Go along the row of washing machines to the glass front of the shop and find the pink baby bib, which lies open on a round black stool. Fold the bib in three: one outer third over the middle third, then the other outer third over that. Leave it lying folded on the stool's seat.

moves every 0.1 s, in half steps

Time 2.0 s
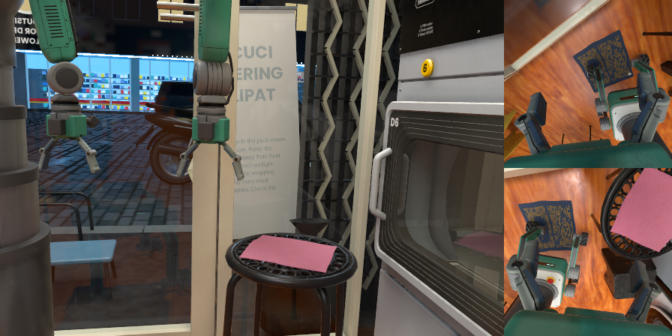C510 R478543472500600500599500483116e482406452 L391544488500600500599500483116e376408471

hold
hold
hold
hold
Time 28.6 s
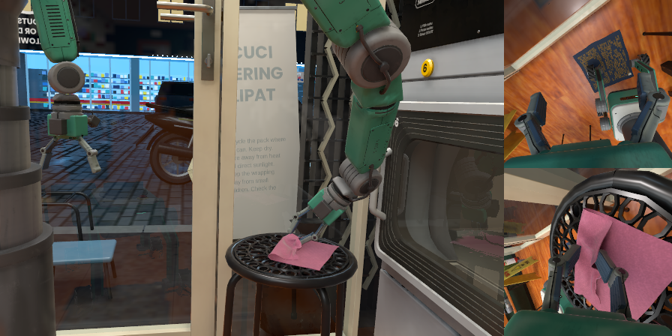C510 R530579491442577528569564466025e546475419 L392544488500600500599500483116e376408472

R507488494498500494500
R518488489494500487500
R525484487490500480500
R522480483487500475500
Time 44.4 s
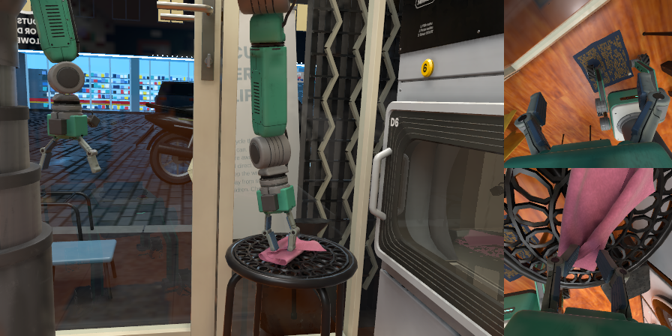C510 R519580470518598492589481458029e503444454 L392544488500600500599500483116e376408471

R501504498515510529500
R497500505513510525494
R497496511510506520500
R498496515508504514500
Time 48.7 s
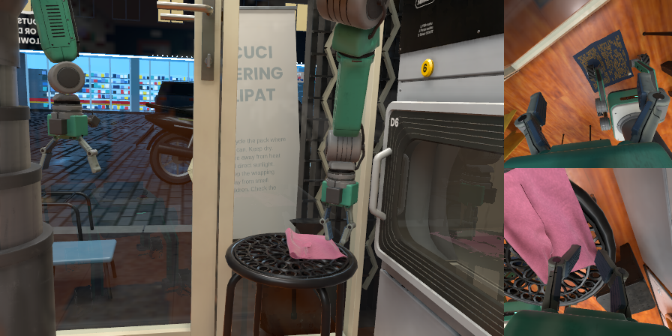C510 R552577482500600500585500447024e541451436 L392544488500600500599500483116e376408471

R512510463500520500500
R510514470499516498500
R505516480499514498500
R501514489500510500500
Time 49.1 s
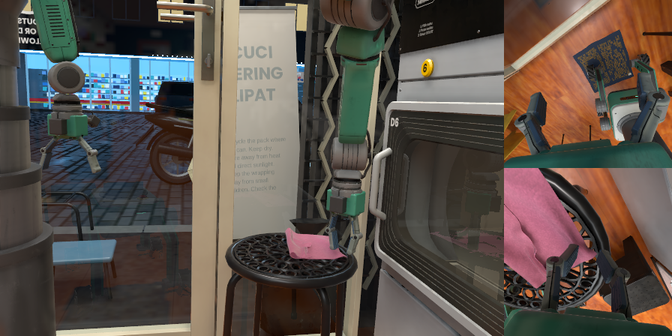C510 R555581475501600500577499436030e543452434 L392544488500600500599500483116e376408472

hold
R499498498500502500500
hold
hold
R498496499
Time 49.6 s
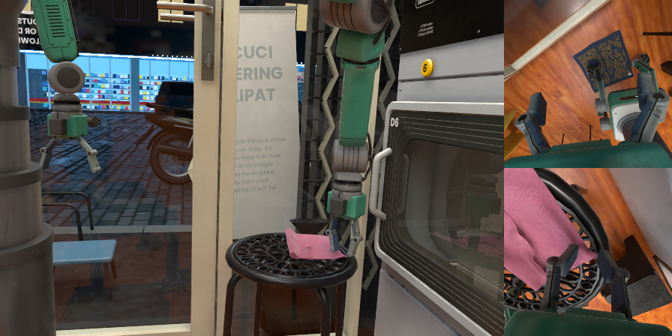C510 R555582475500600500575500434030e543454434 L392544488500600500599500483116e376408472

R499502498
R499508498
R498508499
R498502499
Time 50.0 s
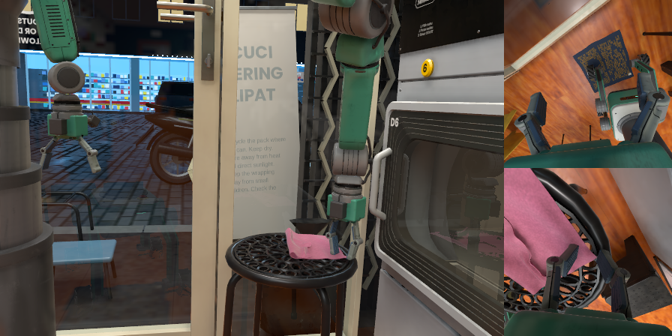C510 R555584475500600500575500434030e542456433 L392544488500600500599500483116e376408472

R497500497
R499502496500500500492
R498500499
R498500499499500498490
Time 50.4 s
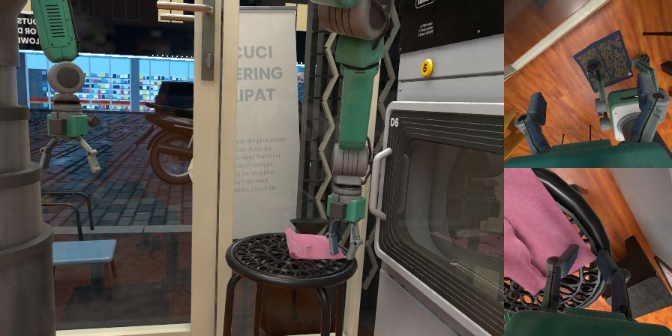C510 R555584475500600500575500434030e542456433 L392544488500600500599500483116e376408472

R496500499
R492500502
R492500502498500501490
R492500502498500501490
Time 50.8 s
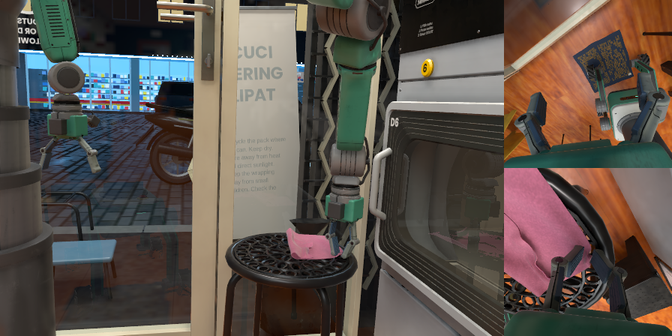C510 R554584476500600500575500434011e541457434 L392544488500600500599500483116e376408472

R492500502500500500494
R492500502500500500494
R492500502
hold
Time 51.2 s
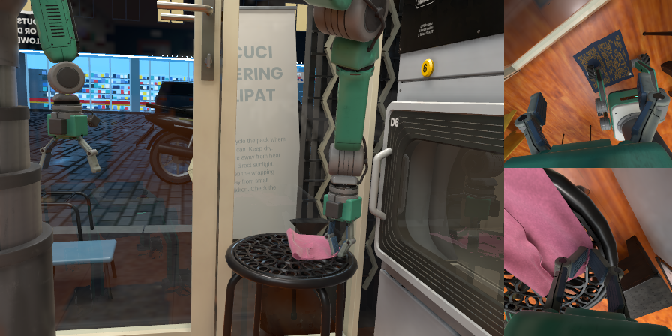C510 R553584477500600500575500434004e540457434 L392544488500600500599500483116e376408472

R496500499
R495500497499498498490
hold
R497500497500500500500
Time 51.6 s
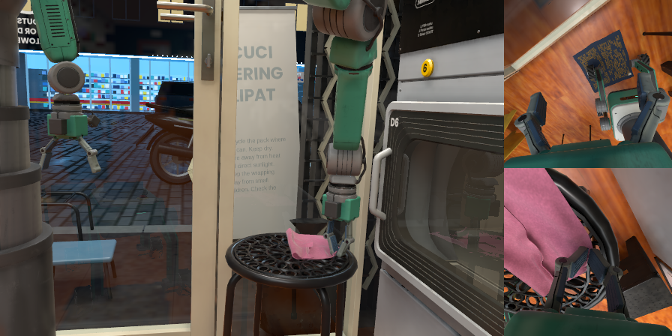C510 R552584477501600500576499435003e540457435 L392544488500600500599500483116e376408472

hold
R499496498
R499494496
R498492492
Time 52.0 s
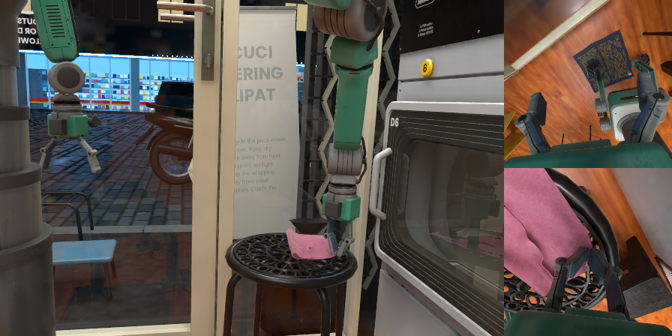C510 R553584477500600500575500434003e540457435 L392544488500600500599500483116e376408471

R499488484500504500500
R499488475500506500500
R499490467500508500500
R500492463500510500500
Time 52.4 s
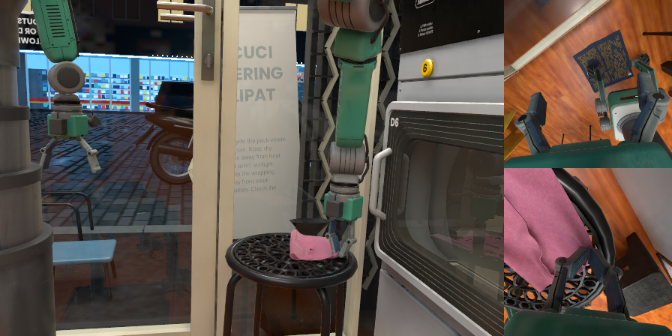C510 R553583472500600500573500431003e542452435 L392544488500600500599500483116e376408471

R500494465500510500500
R500496469499510498500
R501496473499508498500
R499494484500504500500
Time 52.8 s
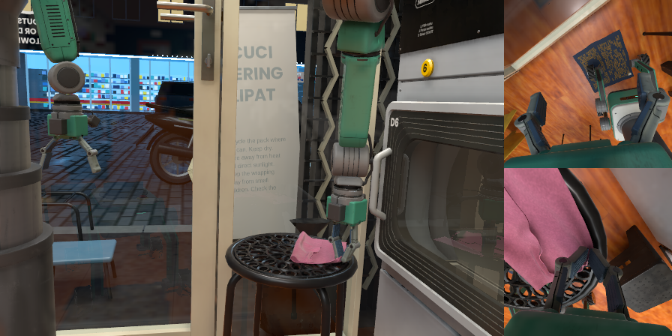C510 R553583466501600500568499427003e543449435 L392544488500600500599500483116e376408472

R500496492
hold
R498496499500502500500
hold
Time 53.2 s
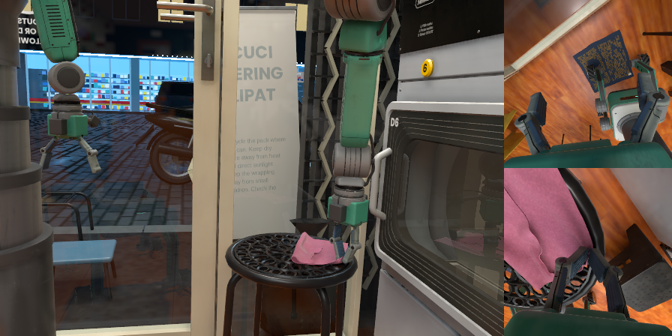C510 R553583465500600500567500425003e544449434 L392544488500600500599500483116e376408472

hold
hold
Re511510488
Re518512482
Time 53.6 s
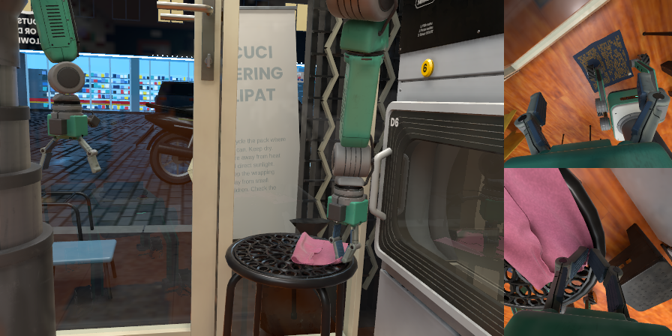C510 R553583465500600500567500425003e545449433 L392544488500600500599500483116e376408472

Re523514477
Re522514475
Re522516475
Re521518473
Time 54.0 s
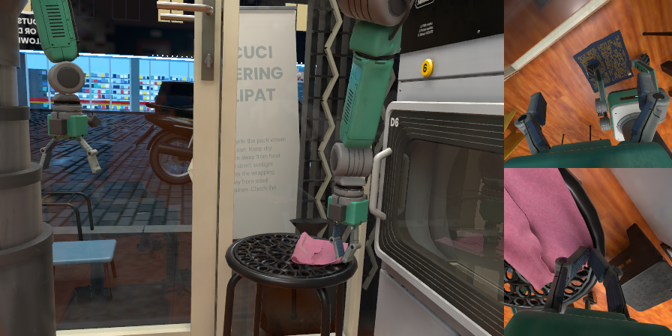C510 R553583465500600500567500425003e549451429 L392544488500600500599500483116e376408472

R498494499498500499500e518520476
R494488508492500492500e493510504
R489486513485500485500
R485482521482500482500
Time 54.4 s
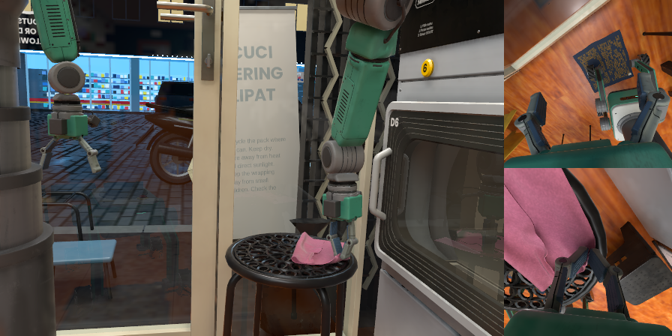C510 R552581467507599492566489426003e548452429 L392544488500600500599500483116e376408472

R485486519481500483500
R481490520481496483500
R478492519480492481500
R476494517482486480500
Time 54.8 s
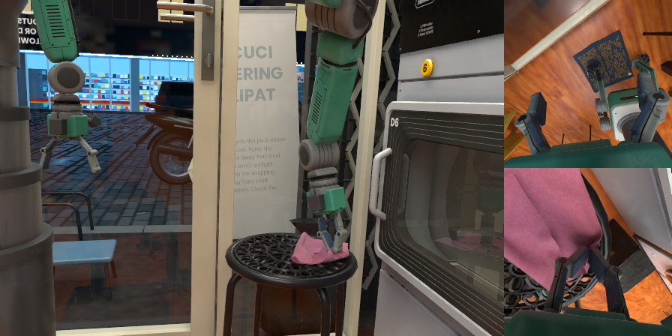C510 R549580471519596480566472430003e537454438 L392544488500600500599500483116e376408472

R475494515485482483500
R476496511487478485500
R477496507490474488500
R476498503493468490500
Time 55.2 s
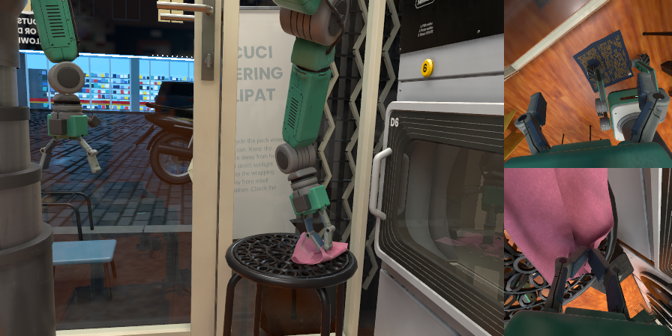C510 R543580474535590475574457448003e526457443 L392544488500600500599500483116e376408471

R476498503493464490500
R478498502495464489500e466502512
R480496504495464489500
R479496500495464491500
